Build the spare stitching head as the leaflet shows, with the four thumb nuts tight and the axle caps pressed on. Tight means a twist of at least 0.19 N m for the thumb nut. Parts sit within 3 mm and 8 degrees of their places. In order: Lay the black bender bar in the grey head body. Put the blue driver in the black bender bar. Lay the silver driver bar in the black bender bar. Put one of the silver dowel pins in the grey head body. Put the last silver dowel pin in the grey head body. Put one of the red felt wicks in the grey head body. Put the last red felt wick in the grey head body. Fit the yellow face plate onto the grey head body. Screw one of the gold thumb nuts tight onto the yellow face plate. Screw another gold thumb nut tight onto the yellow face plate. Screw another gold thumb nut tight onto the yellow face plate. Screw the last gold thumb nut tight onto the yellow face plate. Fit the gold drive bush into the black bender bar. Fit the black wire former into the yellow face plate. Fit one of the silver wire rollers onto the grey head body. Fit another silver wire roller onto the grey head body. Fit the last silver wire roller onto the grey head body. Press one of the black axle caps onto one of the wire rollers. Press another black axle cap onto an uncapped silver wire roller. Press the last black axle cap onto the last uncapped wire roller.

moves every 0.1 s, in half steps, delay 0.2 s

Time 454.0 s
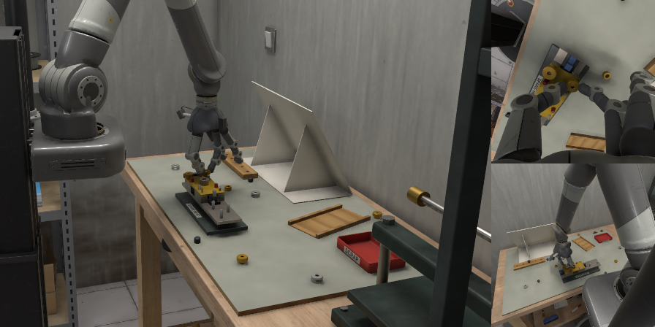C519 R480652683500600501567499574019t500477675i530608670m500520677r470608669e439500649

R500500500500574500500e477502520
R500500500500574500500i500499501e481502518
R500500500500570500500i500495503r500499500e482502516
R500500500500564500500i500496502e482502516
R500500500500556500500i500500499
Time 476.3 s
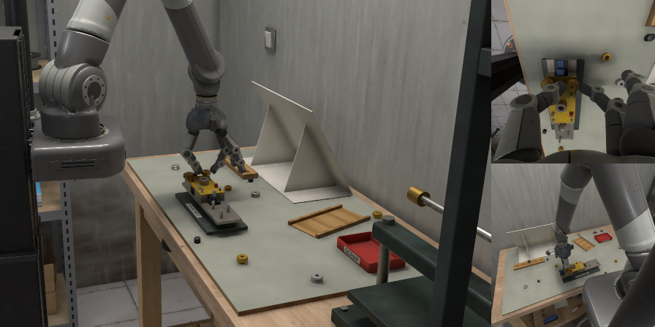C519 R479652682500600501588499548023t500475676i530597675m500522678r470597675e436500651

R501500498500434500500
R500500500500444500500i500506497r500506496
R500500500500460500500i500511493m500501500r500511492
R500502500500474500500r500510493
R500502500500486500500i500506496r500507495
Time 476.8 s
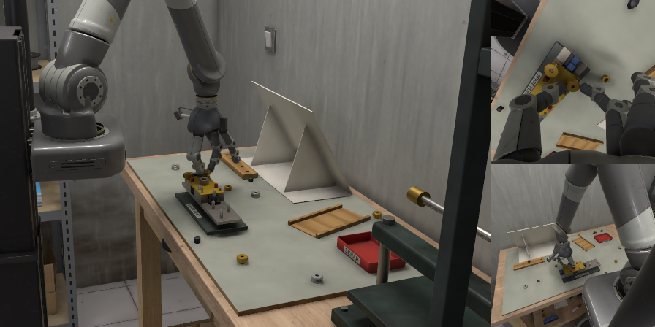C519 R479652684500600501549499587025t500474675i530610668m500523678r470609669e440499647

Ri500506495r500506496
Ri500506495r500506495
R500500500r500505496
Rt500504500i500504496m500496500r500504497
Rt500502500i500501499m500497500r500501499
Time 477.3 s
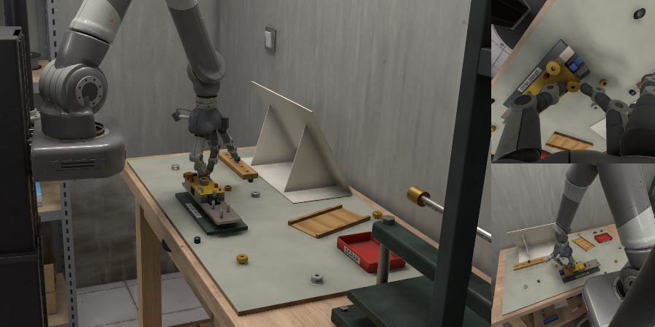C519 R479652684500600501541499591025t500474675i530622659m500523678r470622659e441500647

Rt500505499i500496503m500492498r500497502
Rt500501500i500501500m500498499r500501499
Rt500505499i500497502m500493498r500501499
Rt500508497i500493506m500488495r500499501
R500500500500502500500m500487495r500494505
R500500500500512500500t500509497i500492506m500486495r500493506
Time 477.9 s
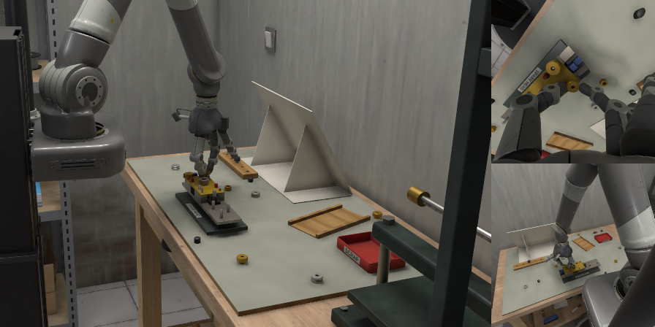C519 R479652684500600501541499591020t500477676i530621660m500521678r470619662e441500647

R500500500500526500500i500492506r500493505
R500500500500540500500i500492505r500495504
R500500500500554500500i500492505m500487496r500494504
R500500500502564501500i500492505r500496502
R500500500502570501500i500492505r500499501
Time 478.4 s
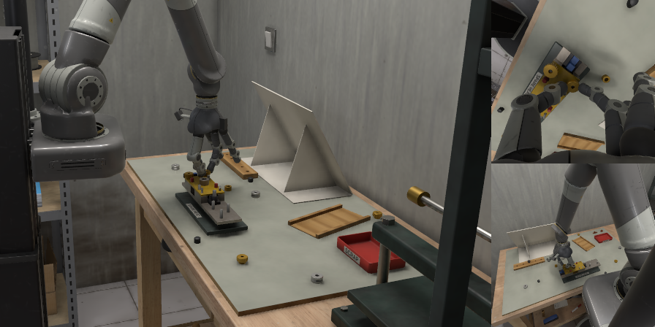C519 R479652683500600501562499578019t500478675i530608669m500520677r470611668e439500649

R500500500500574500500
R500500500500574500500e474502523
R500500500500574500500e475504521
R499500502500572500500
R500500500500564500500
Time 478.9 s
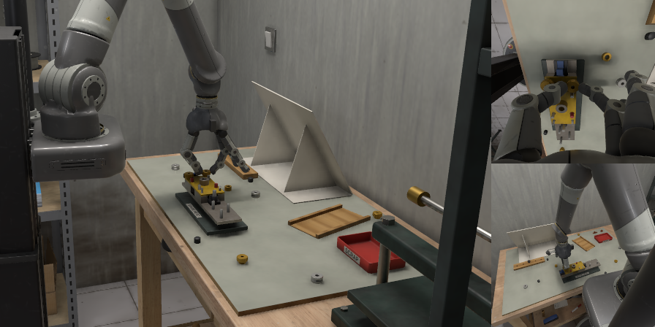C519 R479652682500600502598499519019t500477675i530600675m500520677r470606672e434500654

R500500500500554500500
R502500501500542500500
R502500501500528500500
hold
R502500501500502500500
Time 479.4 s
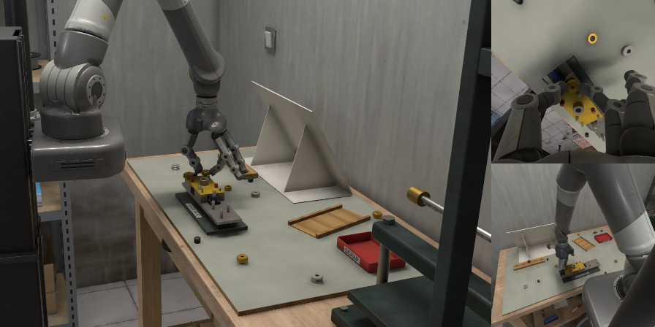C519 R478652681501600501595500469019t500478675i530599675m500520677r470606672e431501656

hold
hold
Rt500506498m500491497r500501499
Rt500502499m500497499
Rt500499500m500501500r500501500
Rt500498500m500502500
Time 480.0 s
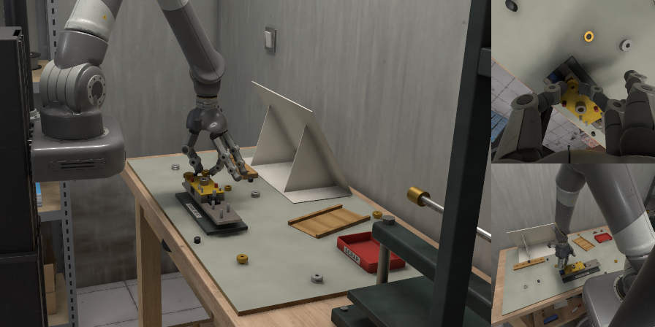C519 R478652681500600501593500463019t500477675i530599675m500520678r470605672e430501657

R500500500500496500500
R500500500500486500500
R500500500500474500500r500499501
R498500499500460500500r500501500
R498500499500448500500r500500501
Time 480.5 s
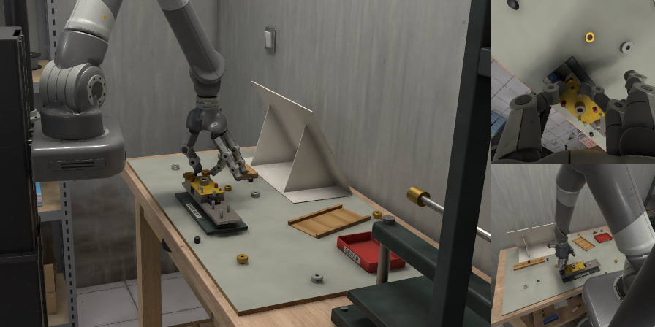C519 R478652681500600501595500468023t500475675i530599675m500522678r470606671e431501657

R500500500500436500500
R500500500501428498500
R501500498500426500500
R500498497500428500500r500501500
R500500500500428500500i500509494m500501500r500508495
